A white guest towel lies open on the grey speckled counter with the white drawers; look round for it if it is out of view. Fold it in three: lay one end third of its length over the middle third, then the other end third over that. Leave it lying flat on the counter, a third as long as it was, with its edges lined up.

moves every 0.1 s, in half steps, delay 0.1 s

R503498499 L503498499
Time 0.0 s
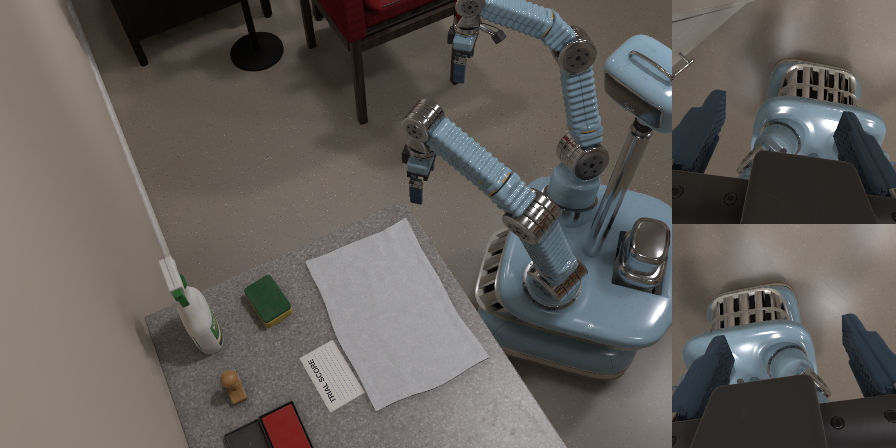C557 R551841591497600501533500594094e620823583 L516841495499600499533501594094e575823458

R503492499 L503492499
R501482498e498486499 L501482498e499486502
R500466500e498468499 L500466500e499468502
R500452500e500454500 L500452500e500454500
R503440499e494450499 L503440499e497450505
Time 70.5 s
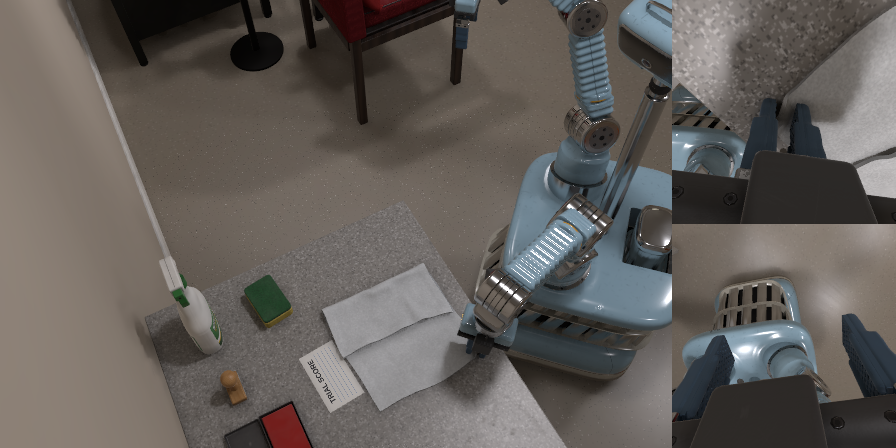C557 R551810591497600501533500594094e619793583 L536819378490599500406490532015e590795433

hold
hold
L502500501
L502500501500500500496
L500500500
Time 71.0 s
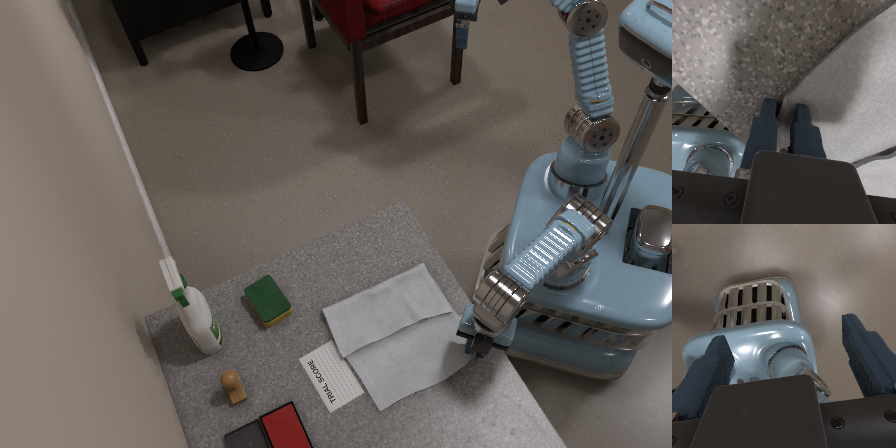C557 R551810591497600501533500594094e619793583 L535819378490599500406490532015e590795433

L497498501500500500497
hold
L499498502
hold
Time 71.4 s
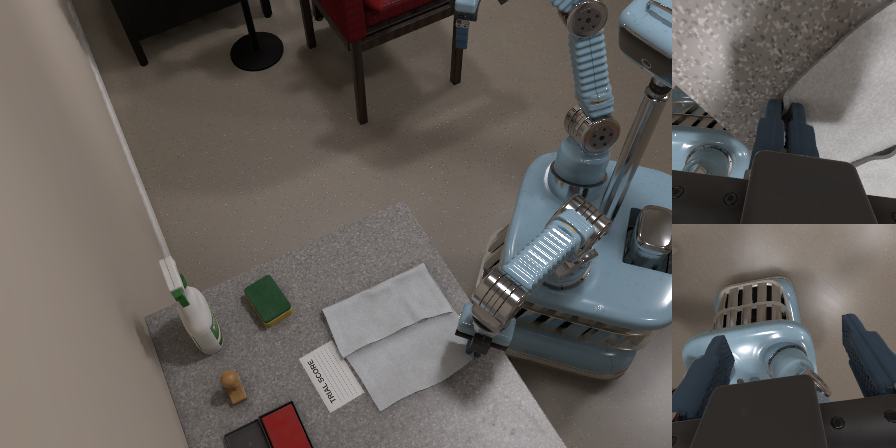C557 R551810591497600501533500594094e619793583 L535819379490599500406490532007e589795433

L501498503500500500495
hold
L502498501
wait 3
L502490501497504498500
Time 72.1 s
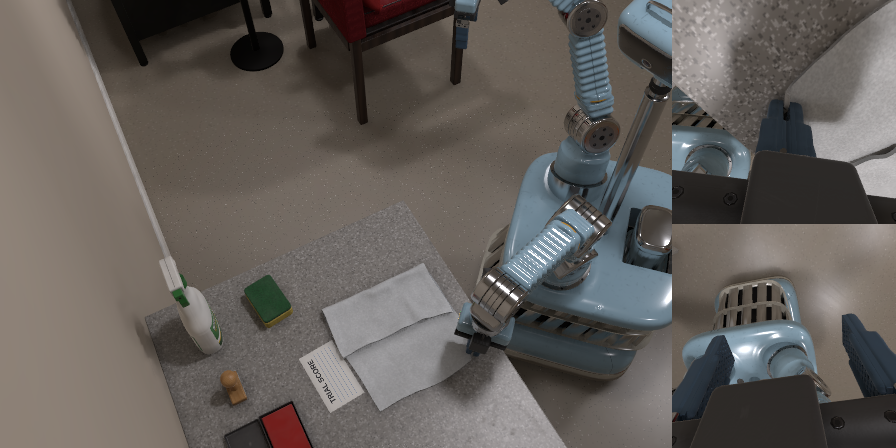C557 R551810591497600501533500594094e619793583 L535819379490599500406490532004e589795433

L502484504493508496500
L501476505490510494500
L501472505488512493500
L499470506486514492500
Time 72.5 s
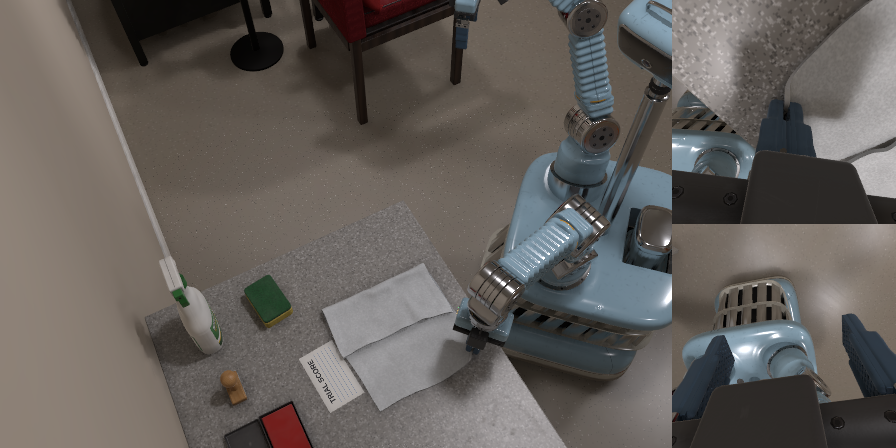C557 R551810591497600501533500594094e619793583 L534816379493600495408495538003e588795433

L498472503486516492500
L500480504
L501490503497506498500
hold
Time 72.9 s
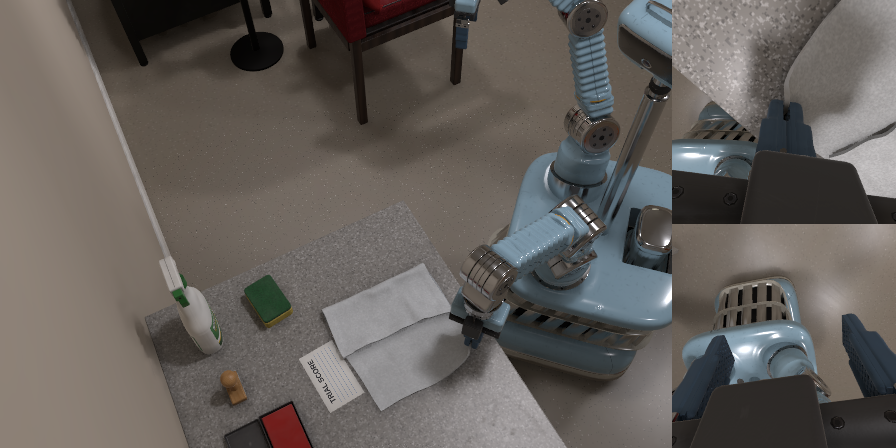C557 R551810591497600501533500594094e619793583 L534812380496599489411501545003e587795433

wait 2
L499484506493508496500
L496472511487516495500
L492462518481524494500
L491462520478526494500
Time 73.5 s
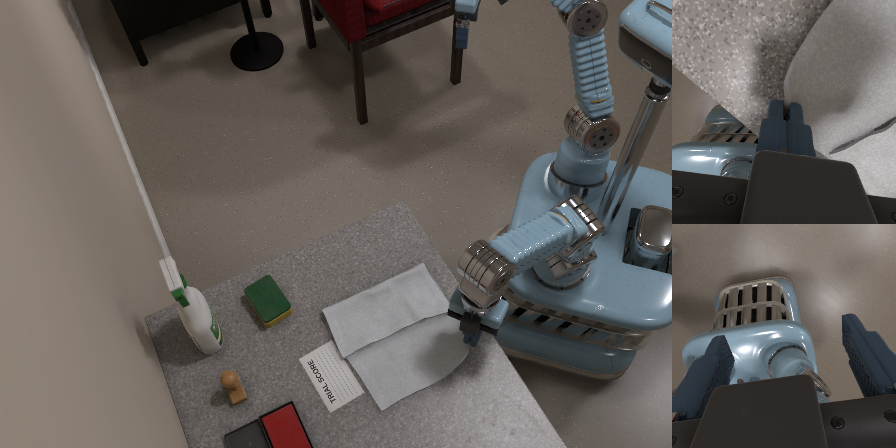C557 R551810591497600501533500594094e619793583 L533810381497599486413504549003e586795433

L489460524477530496500
L485462526477532496500
L485466526479532497500
L484472528481530496500
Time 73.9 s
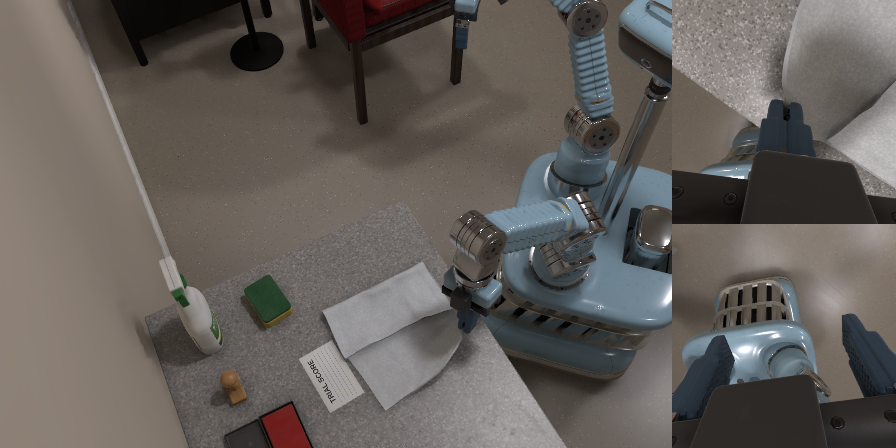C557 R551810591497600501533500594094e619793583 L530803385496596472424515563003e588794435

L487476527485530494500
L486478529485528494500
L484482528485528494500
L484484528485526494500
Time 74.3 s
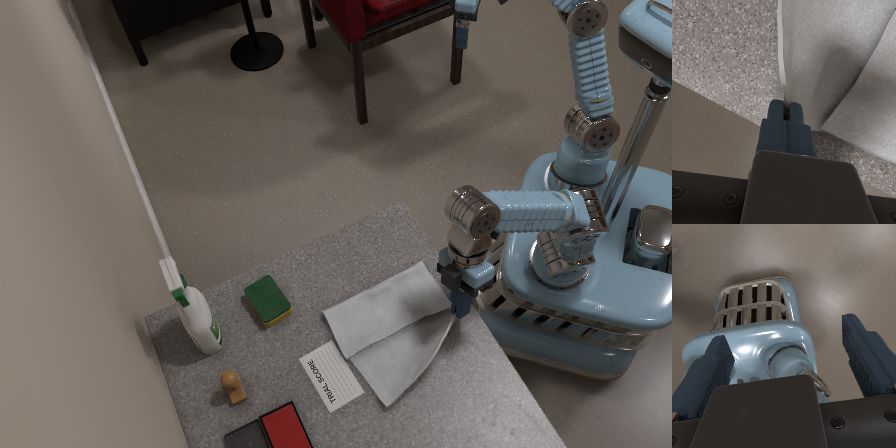C557 R551810591497600501533500594094e619793583 L527799390493593463438525574003e590793437

L483486530485528494500
L485488531485528494500
L484490532485528494500
L485492531485528494500
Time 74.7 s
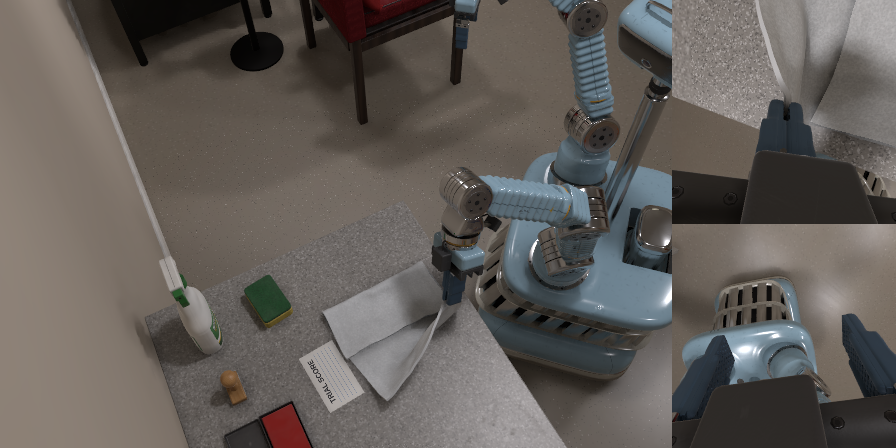C557 R551810591497600501533500594094e619793583 L523797396489589455453535581003e592793438

L485496531486528492500
L484500532485530489500
L483504534485530489500
L481506537485528487500
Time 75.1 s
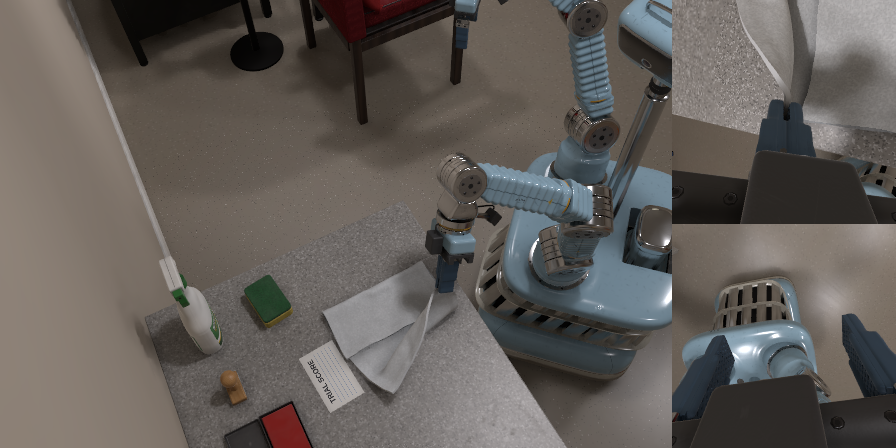C557 R551810591497600501533500594094e619793583 L519797402484584448473546584003e595792439

L484508537485528487500
L482510536485526487500
L486512533486526488500
L487514532486522488500
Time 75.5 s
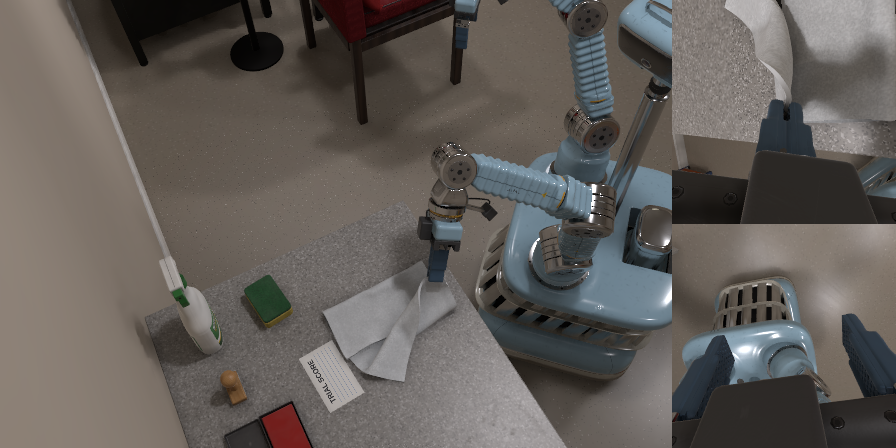C557 R551810591497600501533500594094e619793583 L515799409482580443492557582003e596792439

L487516527485520489500
L488518525486520492500
L489518524486518492500
L492520523489516491500
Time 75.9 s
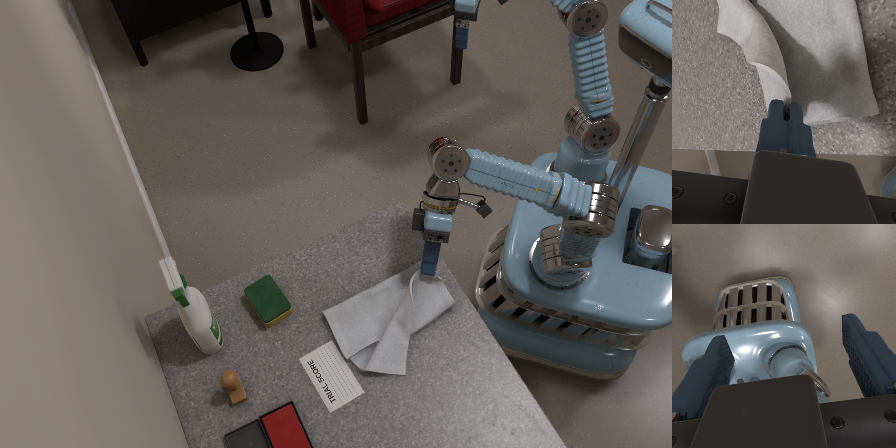C557 R551810591497600501533500594094e619793583 L513802415479576438507564577003e597792440

L491524520489514491500
L492526518489514491500
L496528516488512493500
L497526514490510494500
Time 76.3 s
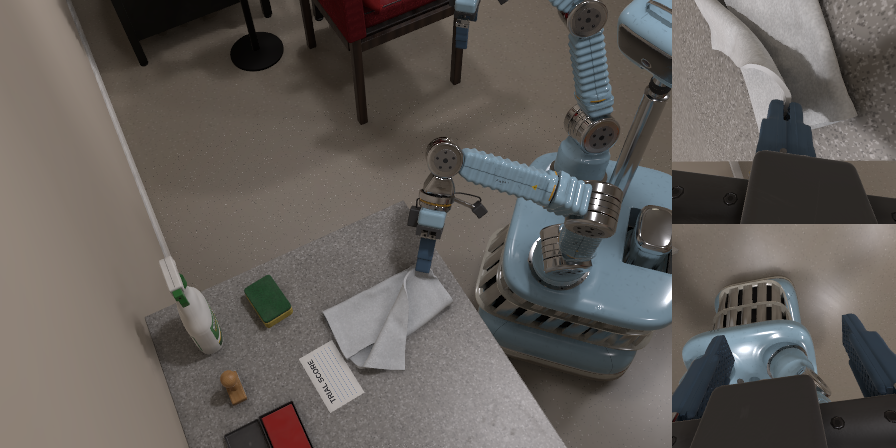C557 R551810591497600501533500594094e619793583 L510808419477572434517569570003e598792440

L500518509493506496500
hold
hold
hold
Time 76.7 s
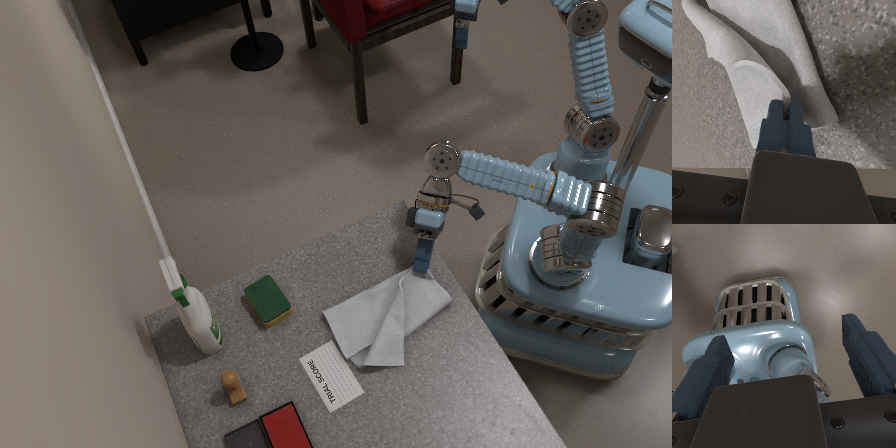C557 R551810591497600501533500594094e619793583 L510811420477570432521572567003e599792440

L502498504498502499500
L502498508496504500500
L500498512495504501500
L502498513495504501500
L503500511495504501500
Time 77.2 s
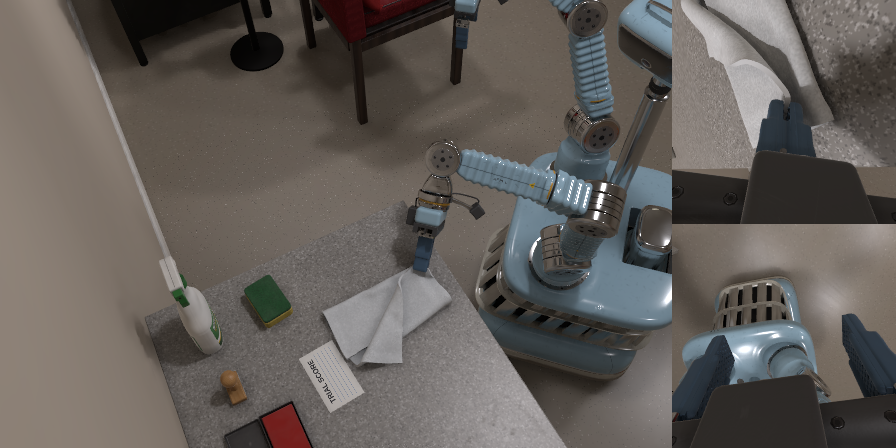C557 R551810591497600501533500594094e619793583 L510811422475568431522573564003e599792440

L503500511
L501500505497502501500
L501498503
hold
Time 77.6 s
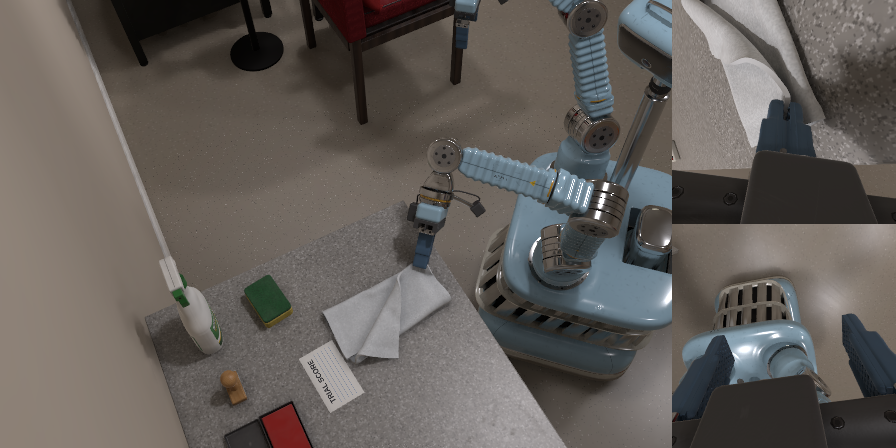C557 R551810591497600501533500594094e619793583 L510812423473566430523575562003e600791440

hold
hold
L503496499499500502514
L501494498499500502517
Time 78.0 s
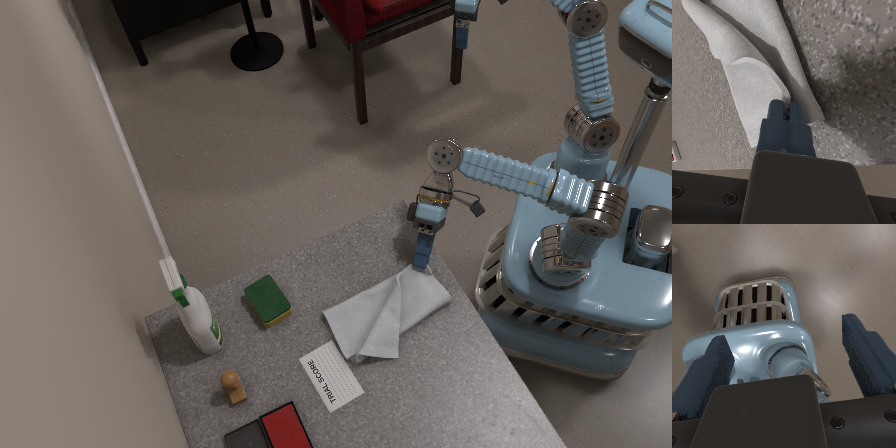C557 R551810591497600501533500594094e619793583 L510812423473566430523575562003e600791440

L503490499
L503486502500500500504
L505482507503498499500
L506480513
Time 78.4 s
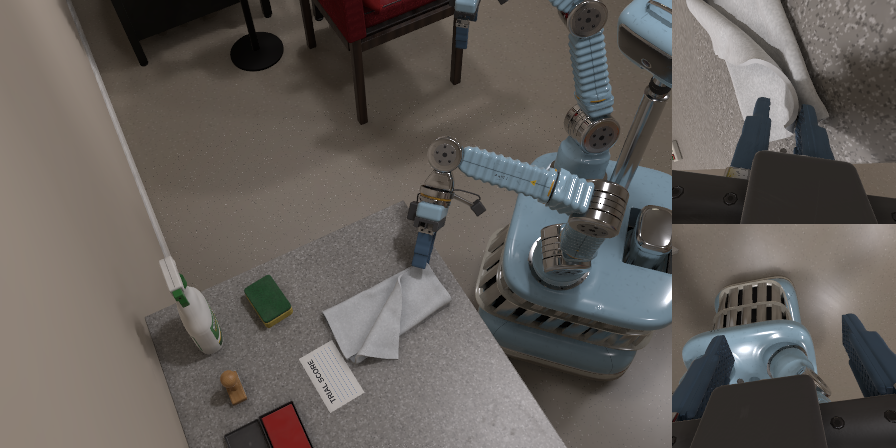C557 R551810591497600501533500594094e619793583 L510810423473566430522575562024e600791440

L507478520505496499500
L510478522505494499500
L509484517
L505490507501498498505
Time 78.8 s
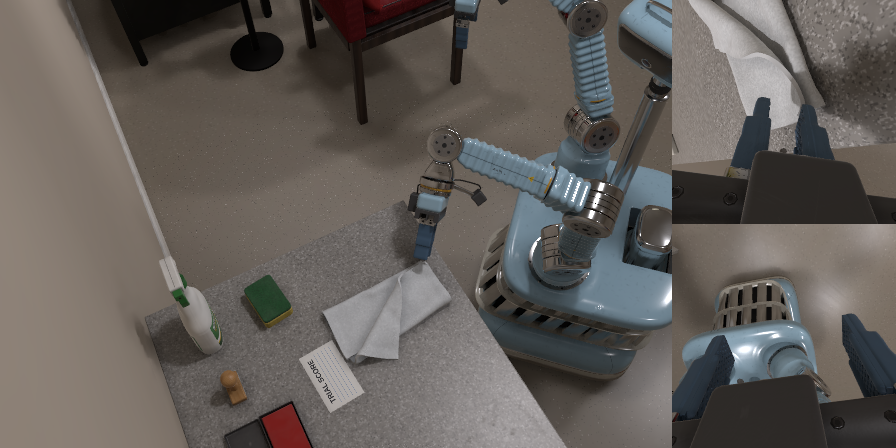C557 R551810591497600501533500594094e619793583 L511806427476569431521573565024e597792440

hold
L501498498500500500500
L503498499499500502497
hold
